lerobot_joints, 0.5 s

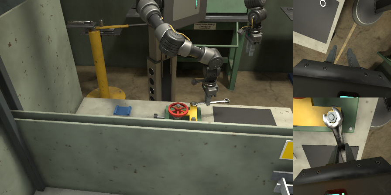R joints 79 20 -109 83 -66 -8 91, 527 -172 107, 0 1 -100, -89 46 0, 19. L joints 116 10 -126 98 -56 21 -126, 536 119 329, 0 0 -100, -85 53 0, 33. Torso joints 905. Camera 1296 -1086 1019, -67 44 -60, 57 82 -4
{"right_j1.pos": 78.9, "right_j2.pos": 19.8, "right_j3.pos": -109.2, "right_j4.pos": 83.4, "right_j5.pos": -65.8, "right_j6.pos": -7.6, "right_j7.pos": 91.4, "right_grip.pos": 17, "left_j1.pos": 116.1, "left_j2.pos": 10.2, "left_j3.pos": -126.4, "left_j4.pos": 97.6, "left_j5.pos": -55.7, "left_j6.pos": 21.5, "left_j7.pos": -126.1, "left_grip.pos": 30, "t1.pos": 905.1}

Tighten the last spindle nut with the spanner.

{"right_j1.pos": 76.0, "right_j2.pos": 22.1, "right_j3.pos": -102.1, "right_j4.pos": 73.5, "right_j5.pos": -69.7, "right_j6.pos": -7.5, "right_j7.pos": 116.9, "right_grip.pos": 0, "left_j1.pos": 116.1, "left_j2.pos": 10.2, "left_j3.pos": -126.3, "left_j4.pos": 97.8, "left_j5.pos": -55.7, "left_j6.pos": 21.4, "left_j7.pos": -126.0, "left_grip.pos": 30, "t1.pos": 905.2}
